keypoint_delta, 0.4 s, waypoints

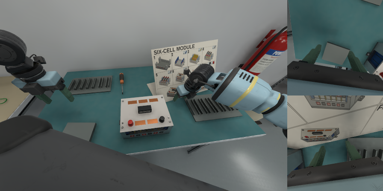R 217 441 361, -8 97 22, 95 0 32, 60. L -349 312 247, 0 100 -1, 99 0 13, 80. Base. Head 16 49. Camera 474, 0 76 65, 100 0 0

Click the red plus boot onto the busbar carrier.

R499506501501500500501500500 L500500500 B500500500
